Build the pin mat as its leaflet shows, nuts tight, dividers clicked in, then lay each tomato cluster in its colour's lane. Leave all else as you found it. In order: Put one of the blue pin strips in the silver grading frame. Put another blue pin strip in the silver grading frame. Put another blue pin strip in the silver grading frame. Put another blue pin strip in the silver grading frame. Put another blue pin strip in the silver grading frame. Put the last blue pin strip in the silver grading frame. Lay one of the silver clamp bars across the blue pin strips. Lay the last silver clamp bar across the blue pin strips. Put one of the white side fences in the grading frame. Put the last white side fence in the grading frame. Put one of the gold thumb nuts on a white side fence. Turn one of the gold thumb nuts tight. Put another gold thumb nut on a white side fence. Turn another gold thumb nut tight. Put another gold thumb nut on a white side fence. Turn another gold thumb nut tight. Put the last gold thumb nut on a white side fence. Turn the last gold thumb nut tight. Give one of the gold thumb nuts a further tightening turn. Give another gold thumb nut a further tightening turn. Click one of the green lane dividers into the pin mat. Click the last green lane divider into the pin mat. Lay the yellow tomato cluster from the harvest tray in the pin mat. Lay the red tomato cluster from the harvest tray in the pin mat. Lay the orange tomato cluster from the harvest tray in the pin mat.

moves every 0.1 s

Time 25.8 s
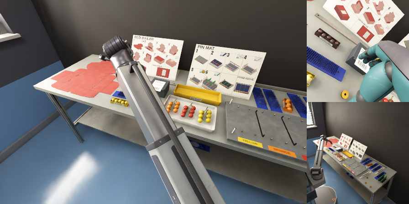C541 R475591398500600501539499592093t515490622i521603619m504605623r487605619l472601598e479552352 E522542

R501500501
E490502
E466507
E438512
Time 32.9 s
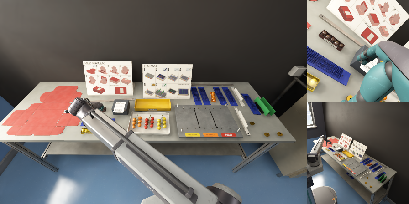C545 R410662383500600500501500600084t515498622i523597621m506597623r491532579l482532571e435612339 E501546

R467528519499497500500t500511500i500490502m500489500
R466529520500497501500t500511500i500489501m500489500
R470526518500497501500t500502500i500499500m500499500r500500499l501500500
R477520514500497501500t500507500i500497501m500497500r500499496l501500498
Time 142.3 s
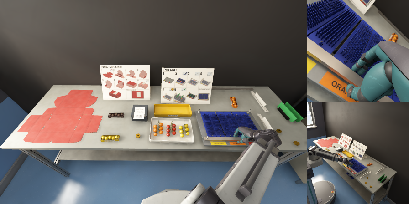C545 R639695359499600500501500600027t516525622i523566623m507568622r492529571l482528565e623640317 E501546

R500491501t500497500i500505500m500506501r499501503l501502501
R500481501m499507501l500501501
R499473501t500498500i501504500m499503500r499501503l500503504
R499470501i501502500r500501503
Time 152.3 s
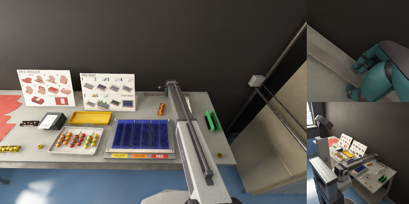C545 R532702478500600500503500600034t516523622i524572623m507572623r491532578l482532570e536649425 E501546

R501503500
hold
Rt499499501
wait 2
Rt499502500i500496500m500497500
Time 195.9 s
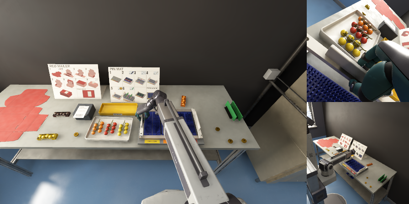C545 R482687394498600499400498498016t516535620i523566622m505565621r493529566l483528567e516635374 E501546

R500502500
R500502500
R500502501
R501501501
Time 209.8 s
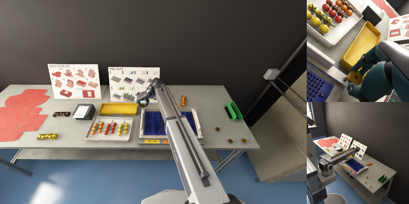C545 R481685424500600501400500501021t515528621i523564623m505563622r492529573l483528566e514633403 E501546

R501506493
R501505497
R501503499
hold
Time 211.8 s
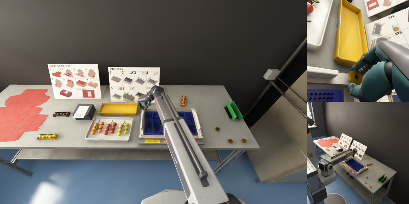C545 R481689423500600500417500555020t514528621i523565623m505563622r492529573l483528566e513637389 E501546

R501501500500549499500
R501501500501545499500
R501500500501528500500
hold
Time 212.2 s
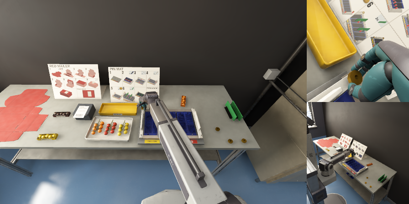C545 R481689423499600500455500590020t514528621i523565623m506563622r492529573l483528566e505636376 E501546

hold
hold
hold
R501500500500501500500t503519493i499490497m500491496r500500498l500500502
Rt501507498i499497499m500497499r500500499l500500501
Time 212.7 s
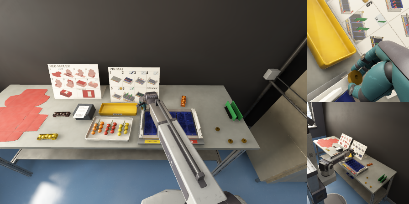C545 R481689423499600501456499590021t514528621i524565623m506564622r492529572l483528567e504636376 E501546

Rt500499500i500501500m500501500r500500501l501500500
R501500500500497500500r500500501l501500499
R501499500500480500500t500499500i500501500
R501499500499461500500m500501500r500500499
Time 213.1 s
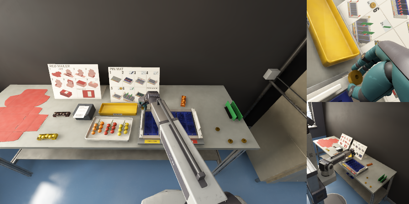C545 R481689423500600500438500579025t514527621i524567623m505566623r492529573l483528566e507636378 E501546

R502498500499453500500t500497500i500502500m500502500
R501498500500452501500t501496500i500505500m500505500r499500501l500501501
R501499501500451501500m501505500r499501503l500502502
R502500502499455501500t501499501i500503500m501504500
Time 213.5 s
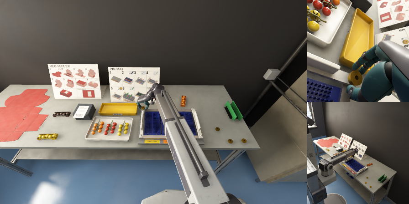C545 R481689423501600501402500518033t514523621i524572623m506571623r492530575l482529567e514636394 E501546

R501499501499472501500m501501500r500501503l500503503
R501499501i500499500r500501502
Rr500501502l500502502
hold
Rl502498500
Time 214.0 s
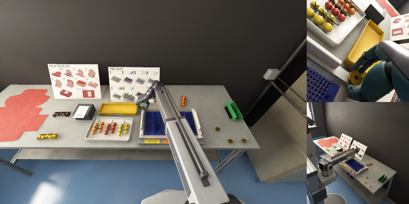C545 R481689423500600501400500502033t515524622i524571623m506572623r492531578l482531570e514636401 E501546

hold
Rl502498501
Rl501499502
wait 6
R498500500
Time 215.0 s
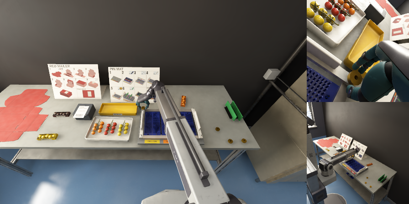C545 R481689423500600500400500502033t515524622i524571623m506572623r492532579l483528571e514636401 E501546

R495500499
R492500493
R489499487
R484500489
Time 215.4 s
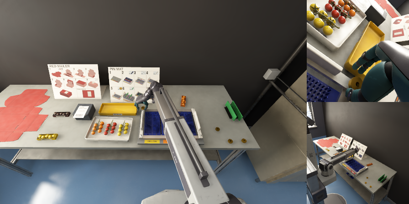C545 R477689420500600501400500502039t513517623i524571623m506572623r492532579l483528571e511636398 E501546

R480500497
R482500508
R488500516
R499500521
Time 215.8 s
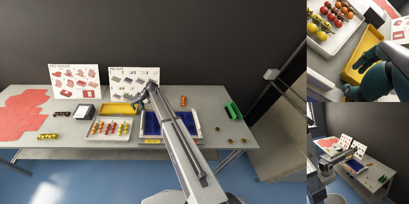C545 R470689422500600500400500502032t522524622i524571623m506572623r492532579l483528571e505636401 E501546

R510501521
R518501514
R522502504500499500500
R520502492
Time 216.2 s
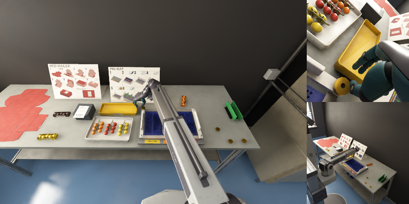C545 R475689427500600500400500502023t514533620i524571623m506572623r492532579l483528571e509636406 E501546

R514501483
R503500479
R493500480
R484500488
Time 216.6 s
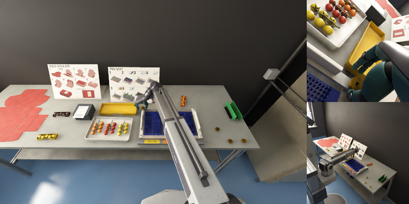C545 R477689420500600501400500502039t512517623i524571623m506572623r492532579l483528571e511637398 E501546

R480500498
R483500509
R488500517
R499500521
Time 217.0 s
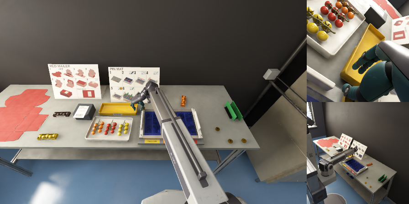C545 R470689422500600500400500502032t522524622i524571623m506572623r492532579l483528571e504637401 E501546

R510501520
R518502513
R522502504
R520502492
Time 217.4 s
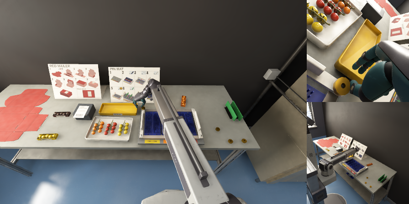C545 R475689427500600500400500502023t514534620i524571623m506572623r492532579l483528571e509637406 E501546

R514501483
R503500479
R492500480
R484500488
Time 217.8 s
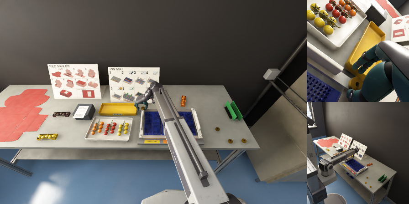C545 R477689420500600501400500502040t512517623i524571623m506572623r492532579l483528571e510637398 E501546

R480500498t503507499
R483500509
R489500517
R499501521
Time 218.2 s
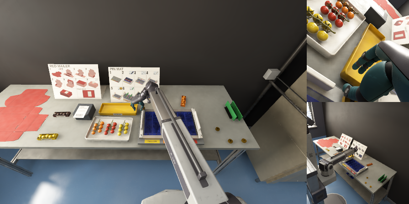C545 R470689422500600500400500502032t522525622i524571623m506572623r492532579l483528571e505637401 E501546

R510501521
R519501513
R522502503
R520502491
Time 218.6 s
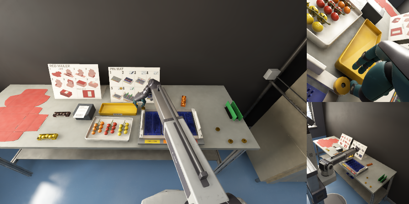C545 R476689427500600500400500502023t512533620i524571623m506572623r492532579l483528571e509637406 E501546

R514501483
R502500479
R491500481
R484500488
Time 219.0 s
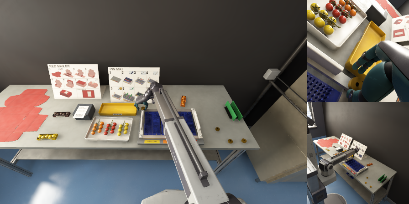C545 R477690420500600501400500502040t512516623i524571623m506572623r492532579l483528571e510637398 E501546

R480500498
R483501509
R489501518
R500501521
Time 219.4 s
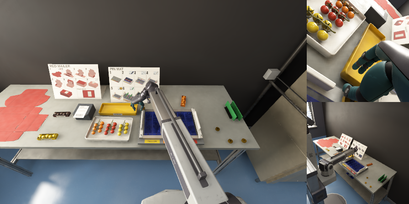C545 R470690422500600500400500502032t522525622i524571623m506572623r492532579l483528571e504637402 E501546

R511501520
R519501512
R522502505
R518502503
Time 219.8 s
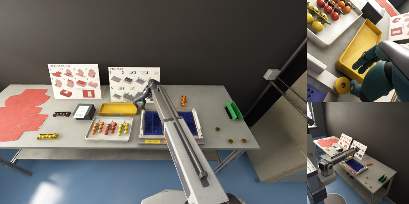C545 R476690427500600500400500502023t513533620i524571623m506572623r492532579l483528571e510637406 E501546

R512501502
R509500493
R510499483
R508499486
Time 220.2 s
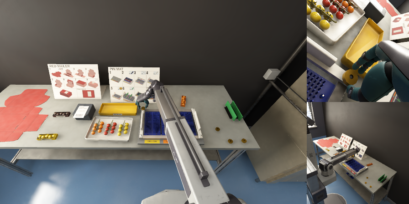C545 R480690424500600500400500502033t514523622i524571623m506572623r492532579l483528571e513637403 E501546

hold
hold
hold
hold
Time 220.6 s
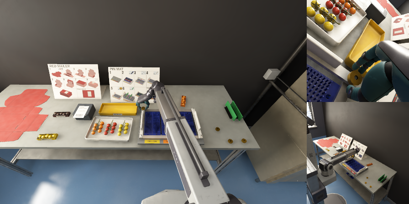C545 R481690423500600500400500502033t515523622i524571623m506572623r492532579l483528571e514637401 E501546

R502487500t500499500i500502500m500502500l499504500
R505474501500501500500t500496500i500505500m500505500
R519473501500504500500m500504500
R536480500500507500500
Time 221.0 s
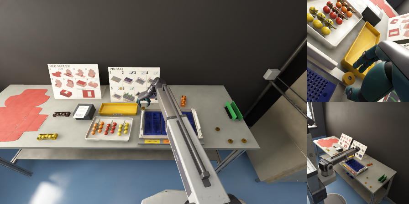C545 R483683423500600500400500503038t515521622i524574623m506575623r492532579l482531570e517630401 E501546

R547489500500509501500
R553497501500510500500
R555500501499511500500
R555500501499511500500
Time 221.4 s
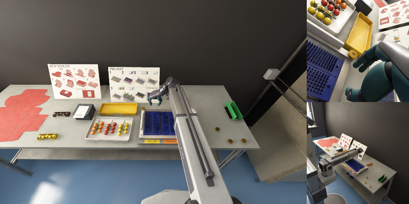C545 R507679423499600500402499519041t514520622i524576623m506576623r492532579l482532571e536628396 E501546

R555500501500511499500
R554500501500510499500
R554500500500510500500
R555500500500511500500
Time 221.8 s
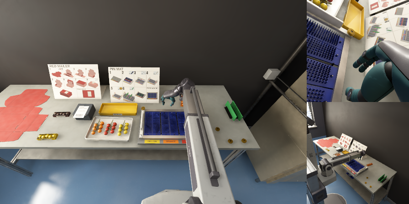C545 R527679423499600500406499533041t514520622i524576623m506576623r492532579l482532571e556628391 E501546

R554500501500511499500
R552501501500510499500
R542501501500508499500
R529500501500506499500
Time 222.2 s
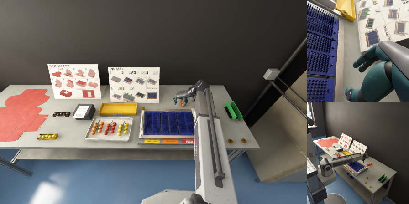C545 R550679422499600501412499548041t514520622i524576623m506576623r492532579l482532571e573628387 E501546

R515500501
R505500500
hold
hold
R500500501
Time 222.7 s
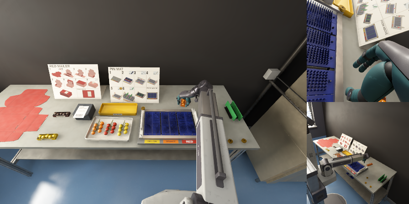C545 R556679422500600501414500551041t514520622i524576623m506576623r492532579l482532571e576628387 E501546

hold
hold
R499500501
hold
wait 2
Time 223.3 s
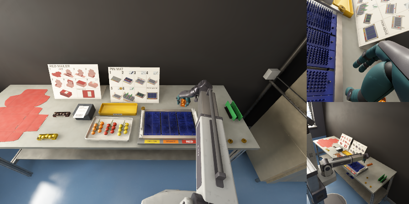C545 R556679422500600501414500551041t514520622i524576623m506576623r492532579l482532571e575628387 E501546

B499498500
B496493500
R502500500 B492485500
B487477500
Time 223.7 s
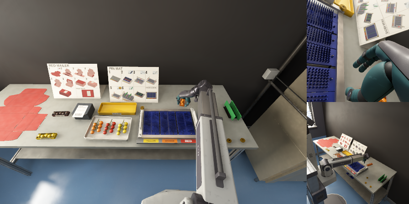C545 R556679422500600501414500551041t514520622i524576623m506576623r492532579l482532571e577628387 E501546

B483470500
B480464500
B477458500
B475454500
